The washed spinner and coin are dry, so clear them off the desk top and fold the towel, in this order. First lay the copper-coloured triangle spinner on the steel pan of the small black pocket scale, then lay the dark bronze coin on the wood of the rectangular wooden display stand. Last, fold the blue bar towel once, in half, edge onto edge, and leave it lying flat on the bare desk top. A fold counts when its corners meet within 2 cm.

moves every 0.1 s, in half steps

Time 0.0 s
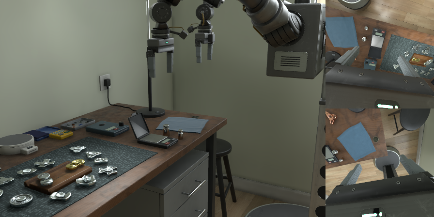C515 R549556655500600500552500586110e592471698 L499556564500600500448500414110e536464518

hold
hold
L499498496
L496496491501500502500
L494494485504502502500
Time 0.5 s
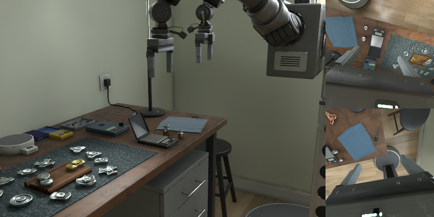C515 R549556655500600500552500586110e592471697 L499556563500600500448500414110e537465517

L492494479505502504500
L490492473508504504500e518504467
L487492468509504506500e522506462
L486492463510506507500e526510454
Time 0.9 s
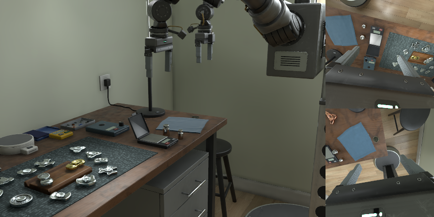C515 R549556655500600500552500586110e592471698 L497554557496600506446503416110e540466511

L485494459510506507500e528518450
L486498456511508509500e530524446
L486500453513510508500e531530441
L487504455514510510500e533536440
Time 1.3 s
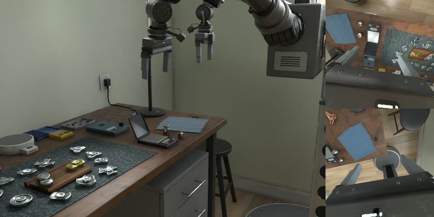C515 R549556655500600500552500586110e592471698 L494554550492599513442506419110e545470500

L489510457517512510500e531544441
L490518463518516512500e531554441
L491524470518520512500
L492532479518522512500
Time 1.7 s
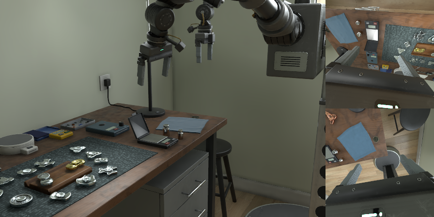C515 R549556655500600500552500586110e592471698 L492558542487595528432512428110e552480489

L490538490519524513500
L488542504520526515500e511586460
L488544518520530518500e503590470
L486546535521534519500e493594483
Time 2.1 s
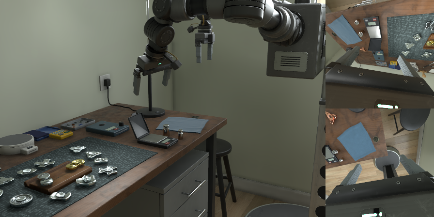C515 R549556655500600500552500586110e592471698 L490566543484589543418513444110e554496481

L486546552520538520500e484598492
L484544570519542523500e473594504
L483540586517544527500
L483532600515548528500e458580527
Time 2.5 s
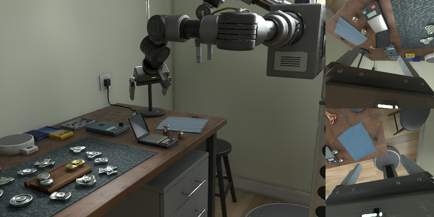C515 R549556655500600500552500586110e592471698 L487573554485581557406506467110e550514481

L483522613515550531500e450574540
L483510628514554534500e438560554
L487504633511554536500e438548561
L488492639509556540500e431532572
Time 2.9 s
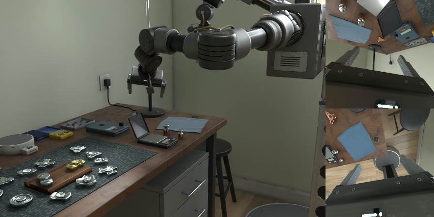C515 R549556655500600500552500586110e592471697 L484576581492572569402483506110e539527491

L494484639504556544500e431520579
L497478637501556546500e434508584
L505478634498556548500e435494588
L509482626493558549500e441476589
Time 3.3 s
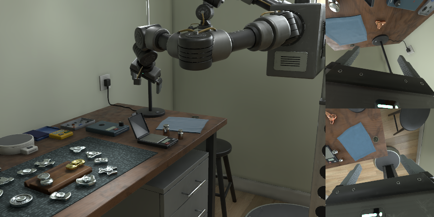C515 R549556655500600500552500586110e592471697 L483573604497570572417458537110e525529507

L514488616487558551500e443462592
L514496603481558553500e450456595
L516504587475558555500e457446595
Re499500498 L511508571471556555500e465440592
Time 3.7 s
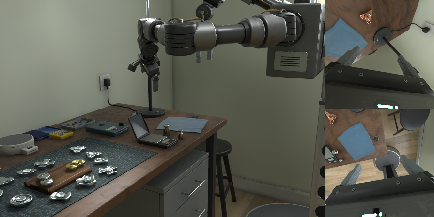C515 R549556655500600500552500586110e592471697 L486572625498577564456442568110e515521525

L506506553468554555500e473434586
L498504538468550552500e481432577
L491498526467546550500e489426574
L484494516468542548500e494432568
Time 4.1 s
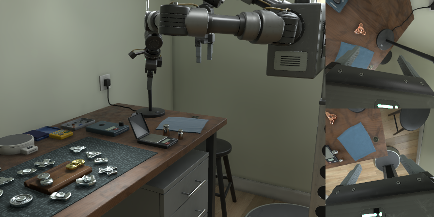C515 R549556655500600500552500586110e592471697 L485573634487587547508454588110e511508541

L479488508467538546500e500434562
L474484501469534542500e504438554
L472480498472530537500e508440546
L472478495473526531500e511444539
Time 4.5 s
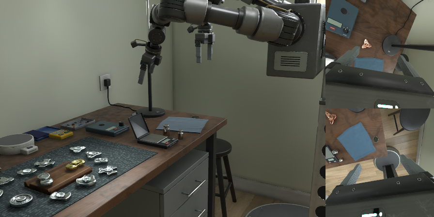C515 R549556655500600500552500586110e592471697 L480570634472590534538478590110e512496551

L475478493475520527500e510454535
L478478493480516524500e510460527
L483482493484514519500e510468520
L485486493488510514500e508476514
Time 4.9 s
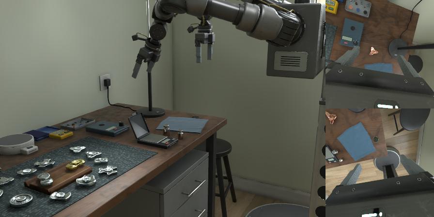C515 R549556655500600500552500586110e592471697 L476566633463589526549495587110e514488557

L492490496493506507500
L496496498496502505500
hold
L500500500
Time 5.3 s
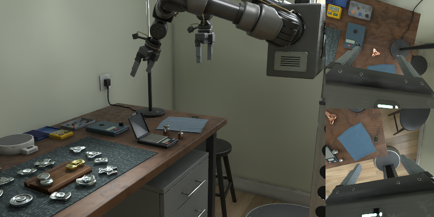C515 R549556655500600500552500586110e592471697 L475565632460588524552500586110e514486558

hold
hold
L500500500
R500506500e500508500 L500506500e500506500
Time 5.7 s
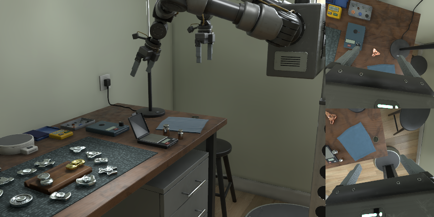C515 R549556655500600500552500586110e592471697 L475565632459588524552500586110e514486558

R500518500e500518500 L500518500e500518500
R500530500e500532500 L500530500e500530500
R500540500e500540500 L500540500e500540500
R500552500e498548501 L500550500e500548500
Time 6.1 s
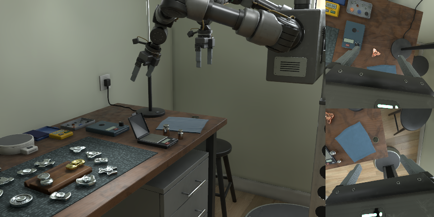C515 R549562655500600500552500586110e592476698 L475572632459588524552500586110e514491558

R501558502e497554502 L500558500e497554500
R501554502e498550501 L500554500e497552500
R500546500e500546500 L500548500e500548500
R502544499e500546500 L501544502e500546500
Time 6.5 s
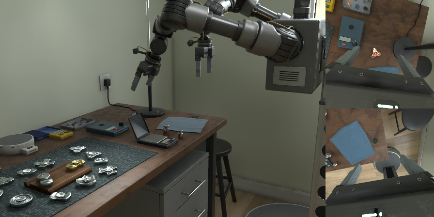C515 R549572655500600500552500586110e592486698 L475581632459588524551500586110e514501558

R502542499e500546500 L503542500e500544500
R502546499e500546500 L500544500e500544500
R500548500e500546500 L500548500e500546500
R500546500e500544500 L500546500e500546500
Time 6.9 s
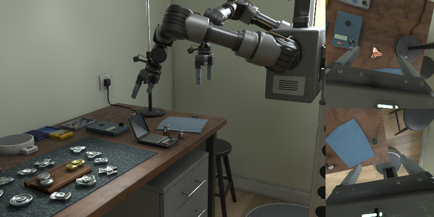C515 R549581655500600500552500586110e592495698 L475590632459588524552500586110e514510558

R500542500e500542500 L502542499e500544500
R500540500e502542499 L502540499e502540499
R500544500e500546500 L500546500e500546500
R500546500e500546500 L501548502e500548500
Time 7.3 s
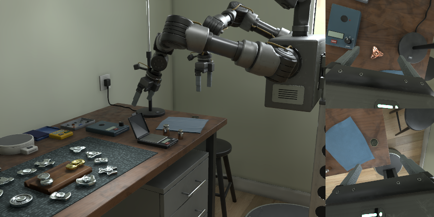C515 R549590655500600500552500586110e592504698 L475600632459588524552500586110e514518558

R500546500e500546500 L500546500e500546500
R501546502e500546500 L500544500e502544499
R503546500e501546502 L500544500e500546500
R502544499e500546500 L500544500e500546500
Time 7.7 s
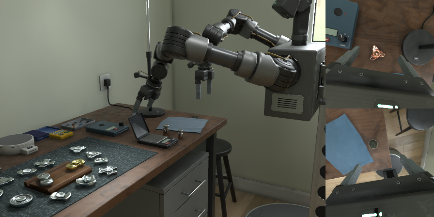C515 R549599655500600500552500586110e592513698 L475608632459588524552500586110e514527558

R500544500e500546500 L500546500e500546500
R500540500e502542499 L500540500e502542499
R500530500e504536499 L500530500e503536498
R500518500e503522498 L501516502
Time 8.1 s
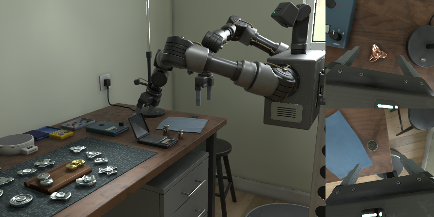C515 R549606655500600500552500586110e592521698 L475616632460588524552500586110e514535558

hold
hold
hold
hold
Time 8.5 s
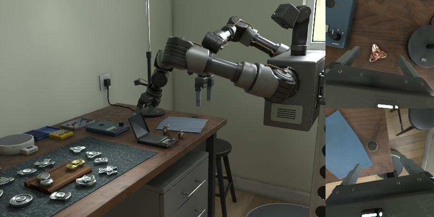C515 R549606655500600500552500586110e592522697 L475616632459588524552500586110e514536558

hold
L499510498500500500497
L499520498
L499532498502500499497
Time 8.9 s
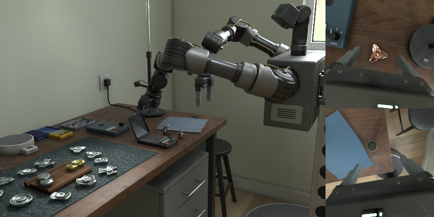C515 R549607655500600500552500586110e592522697 L475617632459588524552500586107e514537558

L500534500502500499497
L500528500
L500518500500500500497
hold
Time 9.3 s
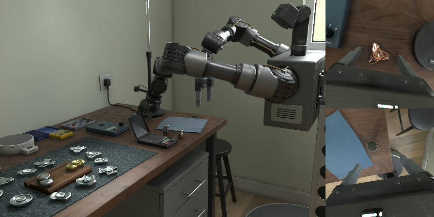C515 R549607655500600500552500586110e592522697 L475623632460588525551499586101e513541558

L500504500500500500497
R500500500
L501502502499500498497
hold
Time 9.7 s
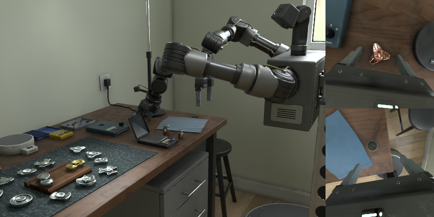C515 R549607655500600500552500586110e592522697 L475623632460588524551500586096e513541559

L502502503500500500497
hold
L501502502502500499497
hold
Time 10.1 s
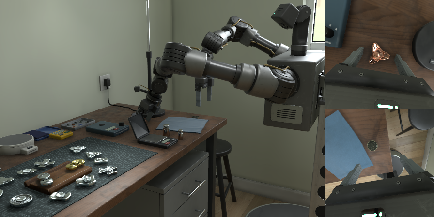C515 R549606655500600500552500586110e592522697 L475623632460588524551500586090e513541559

L501502502500500500497
hold
L501502502500502500497
L501502502502502499497
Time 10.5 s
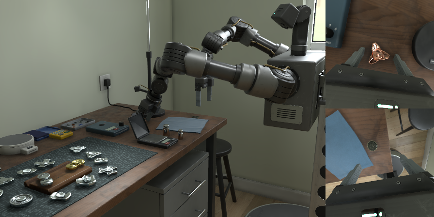C515 R549607655500600500552500586110e592522698 L475623632459588524551500586084e513541559

L500502500502500499497
hold
L501502502499500498497
hold
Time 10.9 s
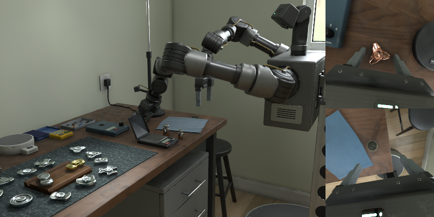C515 R549607655500600500552500586110e592522697 L475623632460588524551500586079e513541559

L501502502500500500497
L501502502502500499497
L500502500502500499497
L500502500500500500497
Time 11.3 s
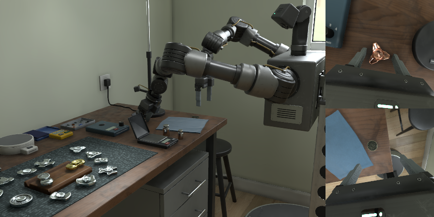C515 R549607655500600500552500586110e592522697 L475623632460588524551500586072e513541559

L501502502500500500497
L501502502500500500497
L501502502502500499497
hold
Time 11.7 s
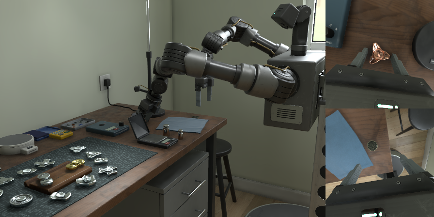C515 R549607655500600500552500586110e592522697 L475623632460588524551500586067e513541559

L501502502502500499497
hold
L502502503499500498497
hold
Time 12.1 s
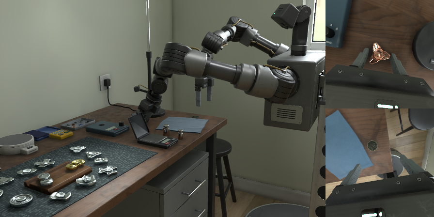C515 R549607655500600500552500586110e592522697 L475623632460588524551500586061e513541558

L502502503500500500497
L501502502502500499497
L500502500502500499497
hold
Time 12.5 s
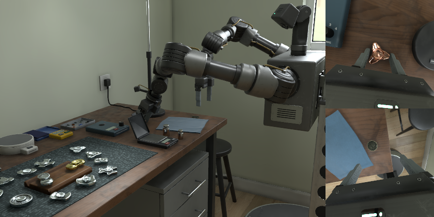C515 R549607655500600500552500586110e592522698 L475623632460588524551500586056e513541559

L500502503500500500497
hold
L500502503500500500497
hold
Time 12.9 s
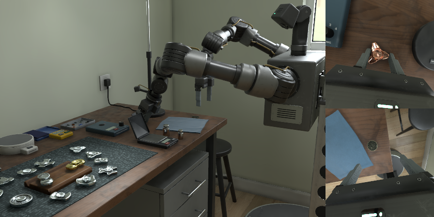C515 R549607655500600500552500586110e592522697 L475623632460588524551500586051e513541559

L500502500502500499497
hold
L500502500500502500497
L500502500500502500497
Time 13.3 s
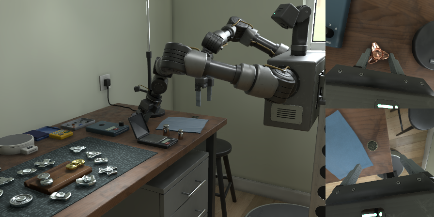C515 R549607655500600500552500586110e592522697 L475623632460588524552500586051e513541559

L500502500500500500497
L500502500502500499497
L500502500500500500497
L500502500500500500497
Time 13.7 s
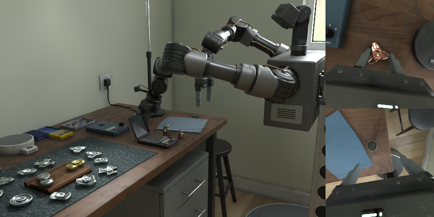C515 R549607655500600500552500586110e592522697 L475623632460588524552500586051e513541558

L502490499500500500497
L502470496502500499497
L510444480502500499497
L527426456500500500497
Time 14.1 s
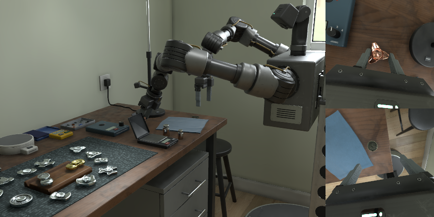C515 R549607655500600500552500586110e592522697 L476617630460588525552499586051e513538556

L544424431500500500497e525448425
L552436414500500500497
L556448403500500500497
L558456402
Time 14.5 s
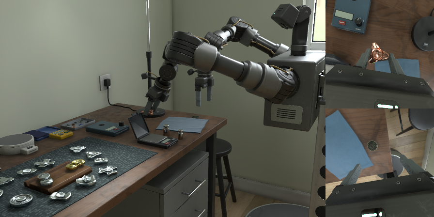C515 R549607655500600500552500586110e592522697 L486605613460588525552500585051e518531540

L556456399
L549460396
L537464390
L520472387e550520391
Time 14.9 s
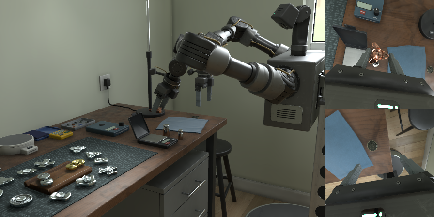C515 R549607655500600500552500586110e592522698 L495597593460588525552499585051e526531519

L500490387
L484514391
L477544413
L483572446
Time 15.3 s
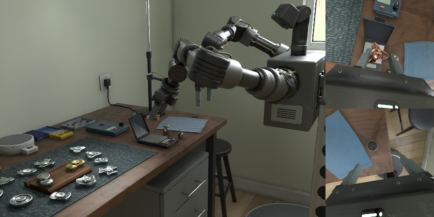C515 R549607655500600500552500586110e592522698 L492600576460588525552499585051e534541500

L494586477
L500582493
L500564500
L500542500e497512502
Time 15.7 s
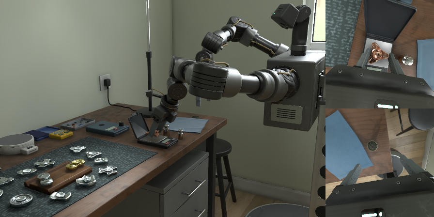C515 R549607655500600500552500586110e592522698 L491616573460589524552500585051e534550498

L500522500500500500517
hold
L503500500
hold
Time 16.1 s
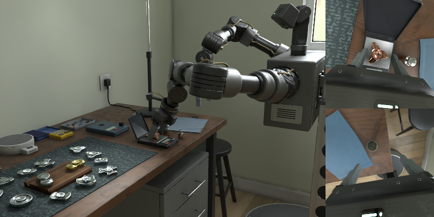C515 R549607655500600500552500586110e592522697 L491618573460589524552500585068e533550498

hold
L500500500
hold
hold
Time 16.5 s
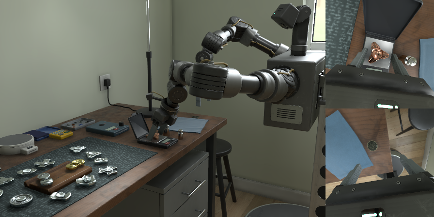C515 R549607655500600500552500586110e592522697 L491618573460589524552500585068e533550498

R504500509500506500500 L500478500
R510500520497514500500e511492519 L502456503
R516500536496522498500e522486534 L508426521500502500500
R520498545493530497500e527484542 L516418543500508500497
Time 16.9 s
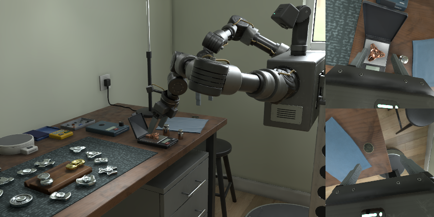C515 R551607659501600498560501580110e594521701 L492609575461588525553500585068e534547498

R522500551493534497500 L524434574500518500500
R523500553493536497500 L531466598499526498500
R522500551495534496500 L536490612499530498500e465448582
R520500552495534496500 L538500615499532498497
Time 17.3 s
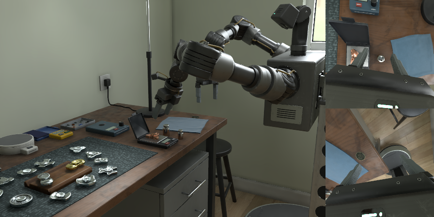C515 R555607669502600494577503564110e600520712 L498602593466589530566500575062e529536510

R522498551495534496500 L544506613499530498500
R522500551495534496500 L549510610500530500500
R522500551493534497500 L554514606503532500500e472482581
R520500552493534497500 L558514601507536503497e477492571
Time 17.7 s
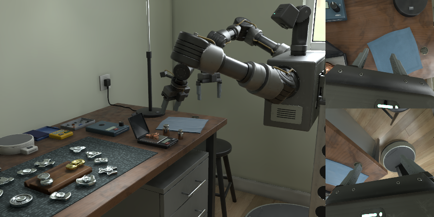C515 R559607679502599489590503544110e605523722 L507604614473589537580500560059e522531528

R522498551495534496500 L564516599510538503500e478500565
R520498549495534496500 L569518596512538503496e479510567
R520500549495534496500 L572520594512538503500e479512567
R520500552494536499500 L575524594512538503500e480516571
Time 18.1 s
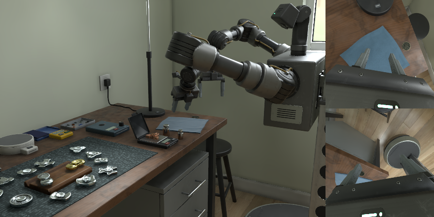C515 R563606689501599485597502522110e612525732 L521608633481585548593499538055e518531541

R520500552496536498500 L577524595511538505500
R522500551495534496500 L576524593510538503497
R520498549495534496500 L570528585510534503500
R520500549493532497500 L557534573508526501500
